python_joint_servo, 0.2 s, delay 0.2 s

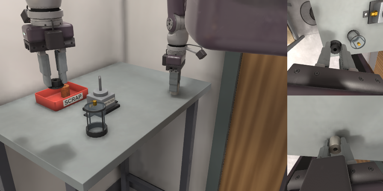R joints 44 55 47 90 1 -12 -44, 245 -366 28, 0 0 -100, 0 -100 0, 29. L joints -23 45 28 82 0 25 167, 449 26 172, 0 0 -100, -59 -81 0, 25. Torso joints 927. Base. Camera 81 495 389, 28 -86 -42, -95 -32 1
right.servo_j([0.761, 0.961, 0.819, 1.577, 0.014, -0.217, -0.772])
right.gripper.move(0.029)
left.servo_j([-0.396, 0.788, 0.483, 1.433, -0.003, 0.442, 2.909])
left.gripper.move(0.025)
torso.move(0.927)
base.move(0.000, 0.000, 0.000)

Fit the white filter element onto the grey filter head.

right.servo_j([0.764, 0.904, 0.822, 1.625, 0.013, -0.211, -0.775])
right.gripper.move(0.024)
left.servo_j([-0.396, 0.787, 0.483, 1.434, -0.002, 0.441, 2.909])
left.gripper.move(0.000)
